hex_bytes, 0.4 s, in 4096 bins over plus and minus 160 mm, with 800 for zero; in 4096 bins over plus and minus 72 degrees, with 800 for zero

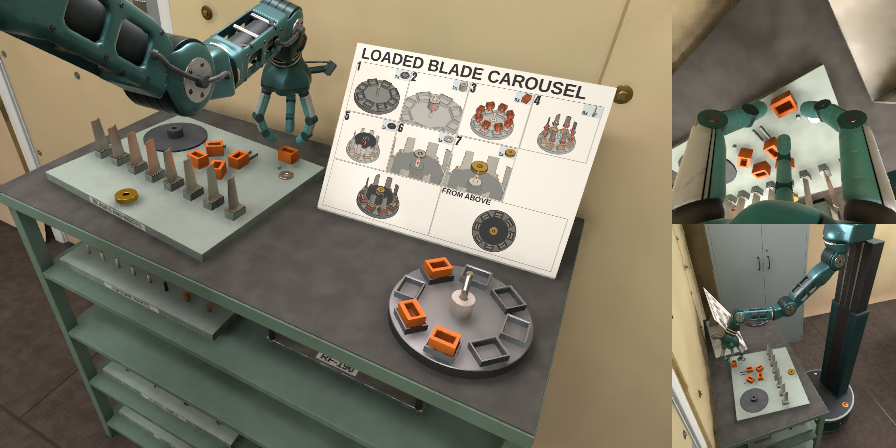R -80 442 900, 0 100 0, -6 0 -100, 46, tips 0 -32 153, 27 15 153, -27 16 152. Base. Camera 523, 2 59 80, 100 -4 0

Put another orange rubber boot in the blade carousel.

8147FA92B80080080EB06800800800800800800800800800800800800
